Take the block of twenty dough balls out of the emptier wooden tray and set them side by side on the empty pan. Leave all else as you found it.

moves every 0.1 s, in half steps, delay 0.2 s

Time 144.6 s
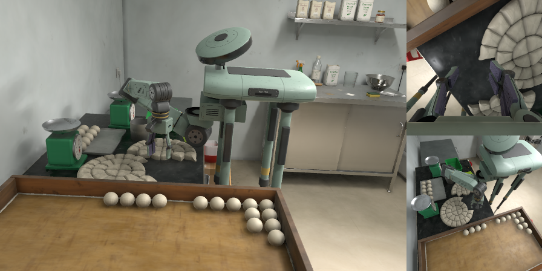C521 R472643560499600501405499532064e424602629

R607504413498450499500e538506352
R605502415498450499500
R607498416498450499500
R608498415498448499500
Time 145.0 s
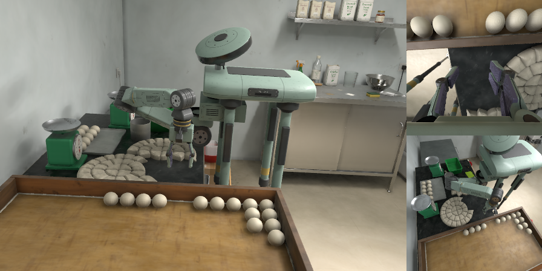C521 R494644542499600501400499496064e431603597

R607500413498448499500
R605502415497450498500
R607502413497450498500
R604502414498454499500
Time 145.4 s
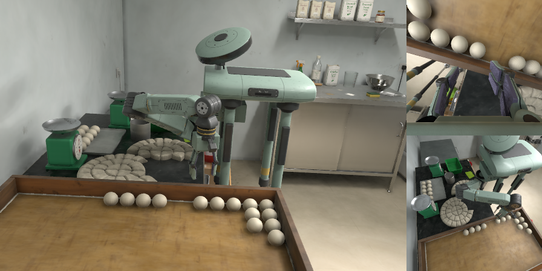C521 R516643524499600501408500460064e448603574

R602502413498462499500
R603508415496470499500
R595516425496480499500
R580524438
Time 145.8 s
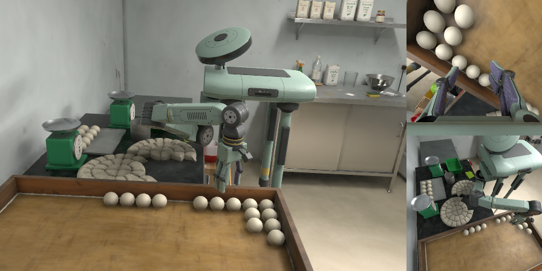C521 R537643507500600502425501434064e470605557

R560530450498496499500
R536530464
R519526479
R507520491
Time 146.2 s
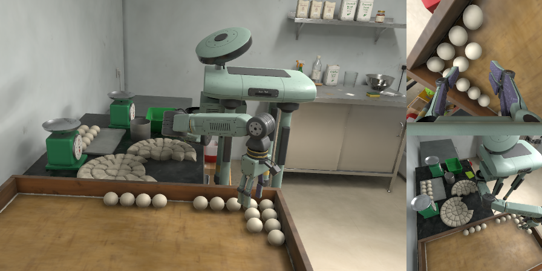C521 R552648495500600501430501429064e486609550

R502514497
hold
hold
R500500500
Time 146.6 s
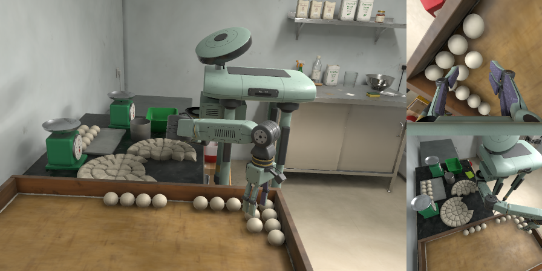C521 R554652493500600501430500429064e486611549

hold
R500506500
R499532502
R499560502
R499572502
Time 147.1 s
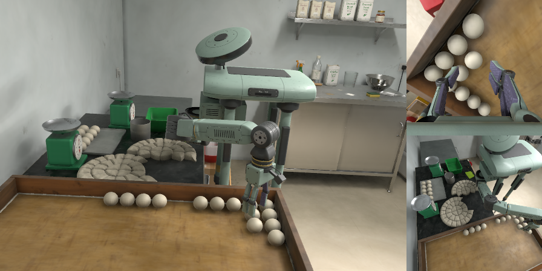C521 R554653493500600500430500429064e485612549

R500564500
R500548500
R502530501500500500479
R500516500
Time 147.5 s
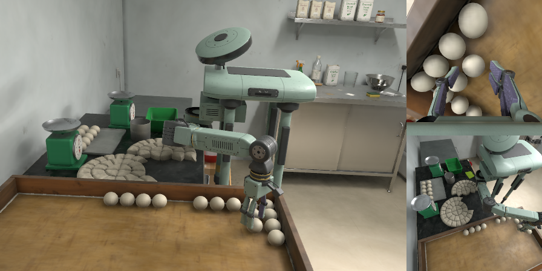C521 R554667493500600500429500429064e483617548

R500506500
R500502500
hold
hold
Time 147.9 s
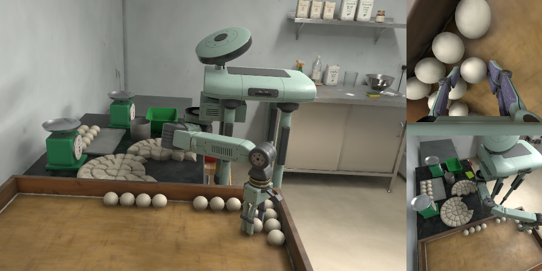C521 R554670493500600500429500429051e482618547

hold
hold
hold
hold
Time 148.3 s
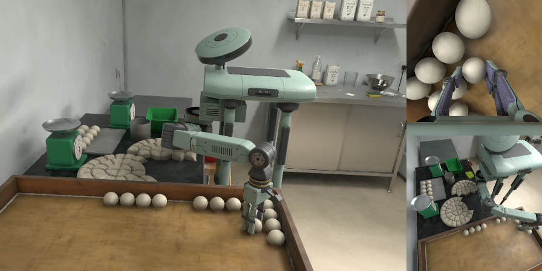C521 R554670493500600500429500429045e482618547

hold
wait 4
R500472500
R497440500
R485408509
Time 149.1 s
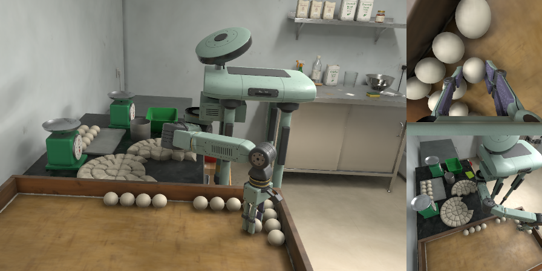C521 R554669493500600501429500429044e483618548

R467396520500502500500e481458521
R431408529500508500500
R401432542500516500500
R379460550500530500500
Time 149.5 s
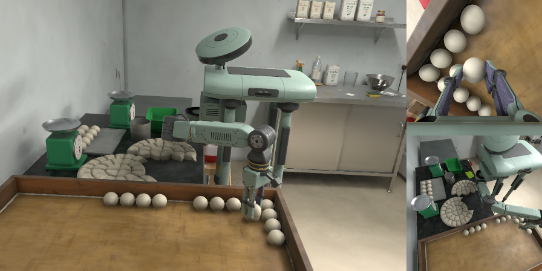C521 R549650496500600500429500430044e478609552

R375480555500542500500
R375494555502552501500
R384500551503554500500
R388500549503556500500
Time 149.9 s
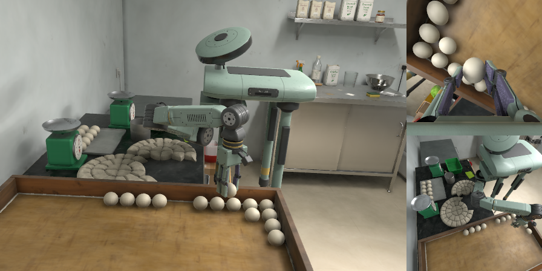C521 R525643507500600499414499448044e456604566

R386500550503558500500
R388500552502558501500e429496587
R384500554502560501500e427522580
R387500559502558501500e432528584
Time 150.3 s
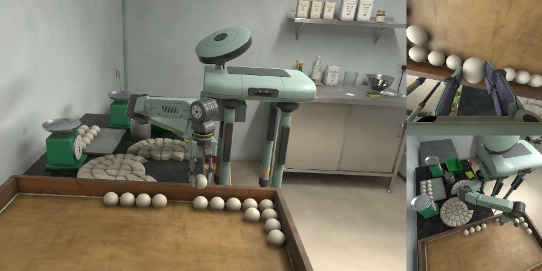C521 R502643517500600499401500486044e439602584

R394500567503558500500e442514597
R404500580503558500500
R412500589502558501500
R413502594502558501500
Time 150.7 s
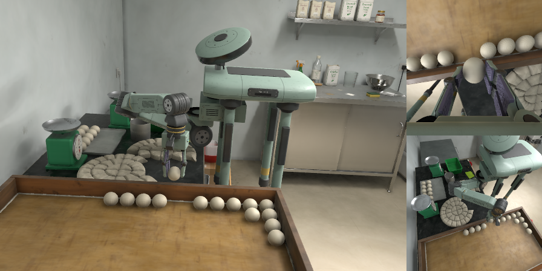C521 R480643530500600499404501527044e427606604

R414502596502558501500
R416500597501558498500e485508628
R413500597501558498500e494512630
R414502596503558500500e503514625
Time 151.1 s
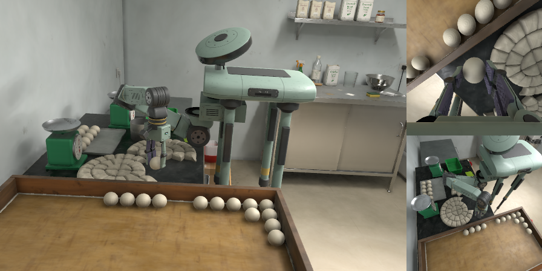C521 R462643550500600499423500563044e422606631

R416504594502556501500e522502624
R416504597502558501500e534498628
R416502600502558501500
R416500597503558500500
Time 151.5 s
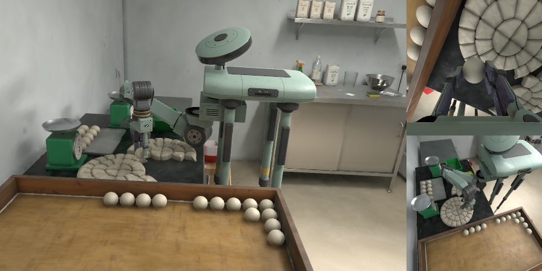C521 R445643570500600499455501589044e426607658

R414498593501558498500
R417496590500556500500
R417496590502556501500
R415500591502558501500e540510562
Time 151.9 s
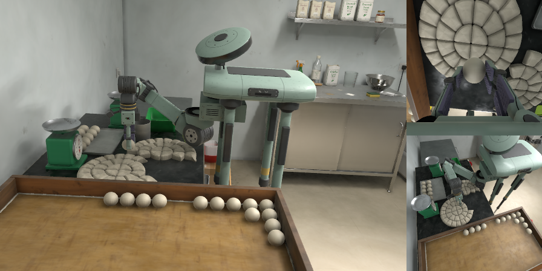C521 R428643590501600499494501600044e435609678

R414502590502558501500
R410502592502558501500
R408502593502556501500
R414504590502552501500
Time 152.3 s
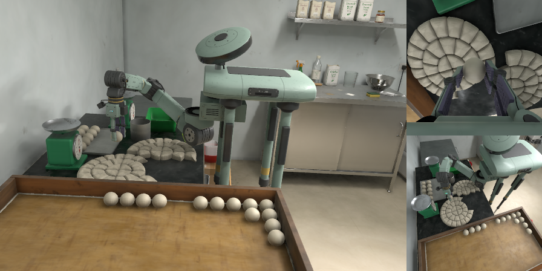C521 R411643609500600499535501594044e443611689

R416508587502544501500
R421516578502532501500
R424528570502520501500
R429542554500510503500e491530505
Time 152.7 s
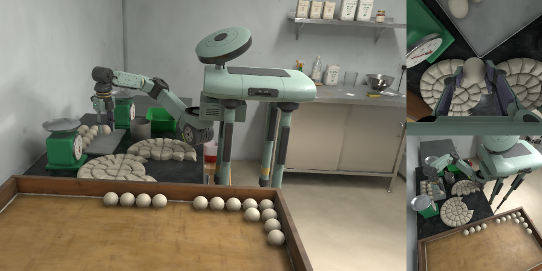C521 R393644627500600500565500576044e447612694

R443554534500504503500e483538502
R462564513e489526501
R477568500e495518503
R489564494e496518505
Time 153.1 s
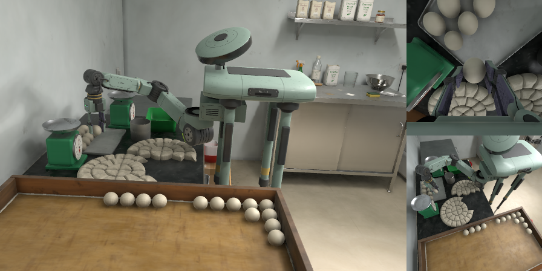C521 R380653638500600499570500571044e445618695

R495558493
R495546493
R497536495
R497528495
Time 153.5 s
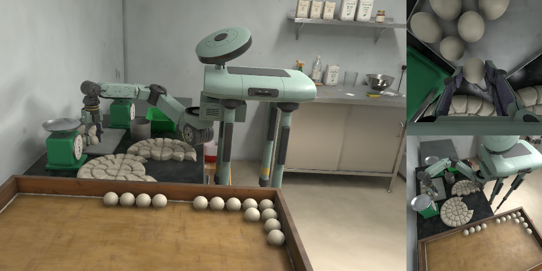C521 R378666637500600500570500571044e445622696

R497520498500500500516
R498512499
hold
hold
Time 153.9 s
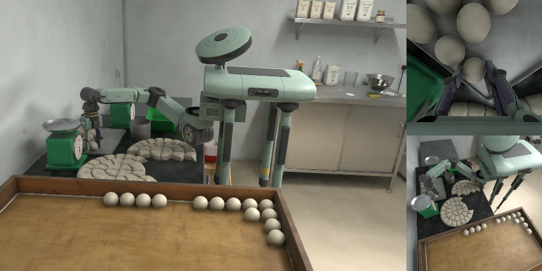C521 R377672636500600500570500571046e444624696

hold
hold
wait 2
R502462501
R506422499
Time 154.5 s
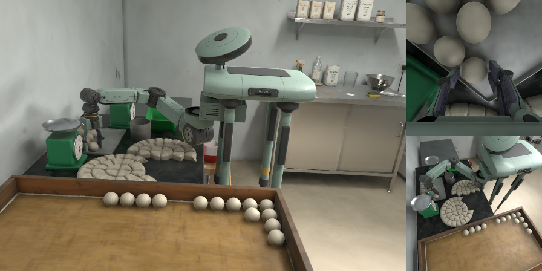C521 R377672636500600500570500571060e444624696

R528394497
R554390489500496500500
R577406464500488500500
R588434437500478497500e509470492
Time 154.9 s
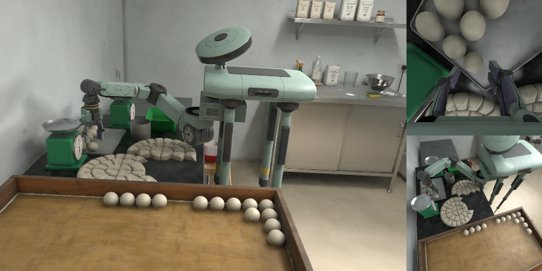C521 R381655636499600500570501571060e447614695

R595462422500462497500e497484488
R594484419501450498500e488496486
R594496419501444498500
R593500418500444497500
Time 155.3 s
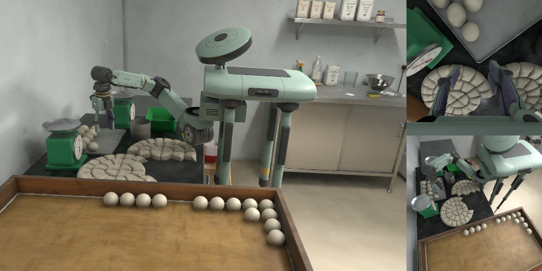C521 R399643623499600500554501584060e448610693

R595504415500440497500
R594504416498442499500
R593504418498442499500
R593504421500442497500
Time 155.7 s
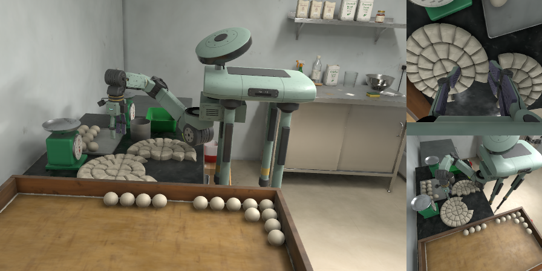C521 R418643606499600501516500599060e442609687

R593502421500440497500e451498430
R590500421500440497500
R592502419498440499500
R593502418498442499500
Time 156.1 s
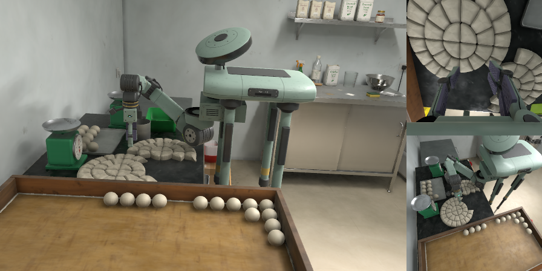C521 R437643589499600500475499597060e433607673

R596500420498440499500
R596498423500442497504
R598498427500442497500e479486381
R600500431498442499500e483494377
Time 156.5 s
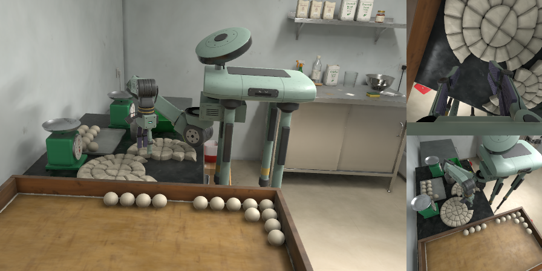C521 R456643573499600500437499578060e426603652

R603502434498442499500e482516358
R603502434498442499500e494516355
R602502435500442497500e514502366
R602500435498442499500e532490375
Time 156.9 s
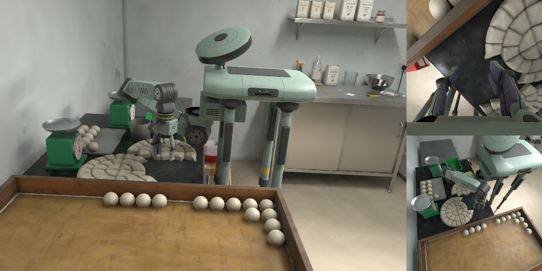C521 R477643558499600500411499545064e424603624

R605502435498442499500e544492374
R603502434498444499500e547514366
R605500432498442499500e555532360
R603502434498442499500e565526376
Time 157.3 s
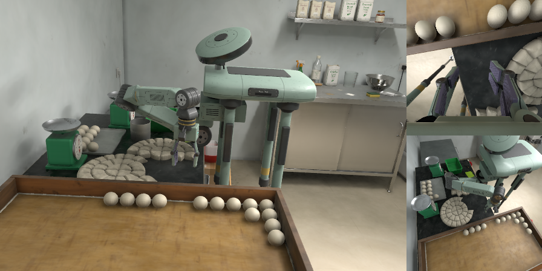C521 R498643545499600501400499505064e431602596

R602502435498442499500e574514393
R600498438498442499500e582508406
R602500435498442499500e589510413
R606502431498444499500e598512417
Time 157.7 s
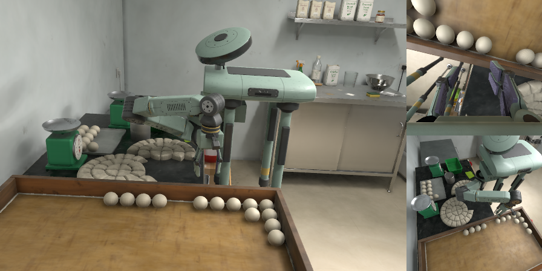C521 R519643531499600501407500464064e446606572

R607510429498454499500
R600518434498468499500
R583526443498482499500
R565530457496492499500
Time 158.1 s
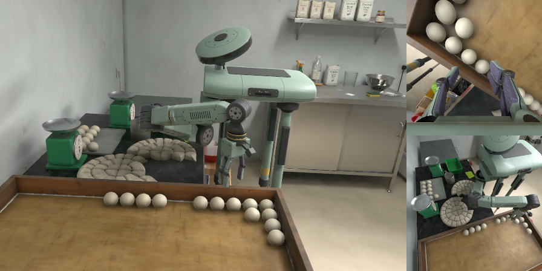C521 R541644517500600501425500433064e468609556

R544530471
R524524483
R507520491
R502514497
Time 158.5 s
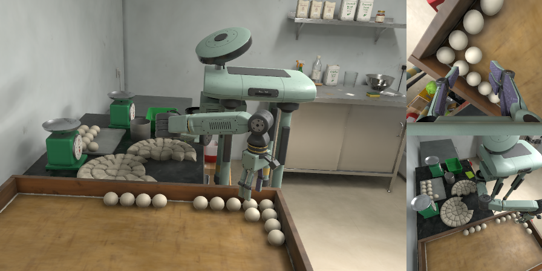C521 R553650509499600500430500429064e477611552

hold
R500502500
hold
hold
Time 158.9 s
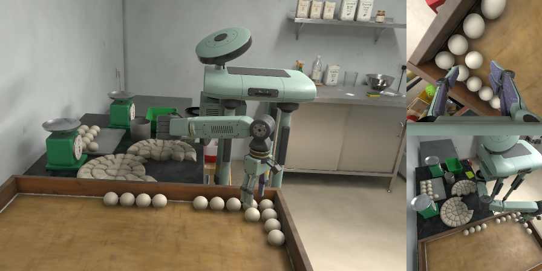C521 R554652508500600500429500429064e477612551

R501532498
R501562498
R500574497
R501566498
R502550501
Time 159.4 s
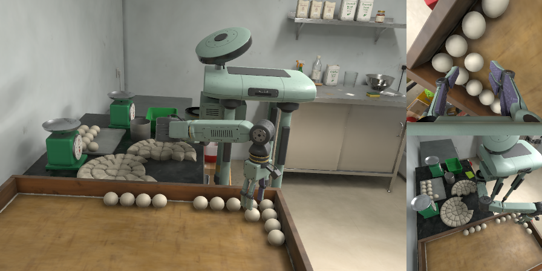C521 R554660508500600500429500429064e476616550

R502530501500500500480
R499516502
hold
hold
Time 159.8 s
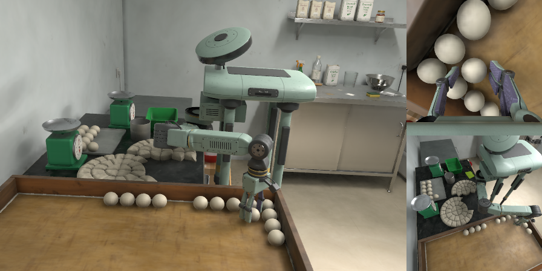C521 R554670508500600500429500429060e475620549

hold
R500500500
hold
hold
